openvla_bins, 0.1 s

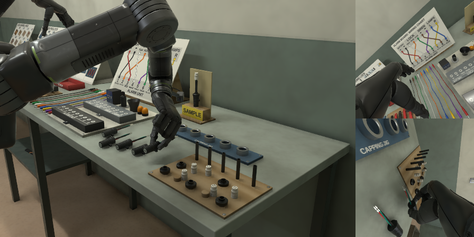R -57 68 893, -44 89 -13, 68 23 -69, 6, tips 15 32 124, 15 64 125, 6 44 66, -10 41 59, -21 40 53. L -467 -338 1281, 0 95 32, -74 22 -64, 96, tips 15 12 123, 21 -106 124, 4 -106 125, -13 -107 122, -28 -104 102. Base. Camera 1197, 0 -95 -32

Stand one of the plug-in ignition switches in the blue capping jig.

133 122 127 137 131 120 0 128 128 128 128 128 128 128 128 128 128 128 128 128 128 128 128 128 128 128 128 128 255 128 128 128 128 128 128 128 128 128 128 128 128 128 128 128 128 128 128
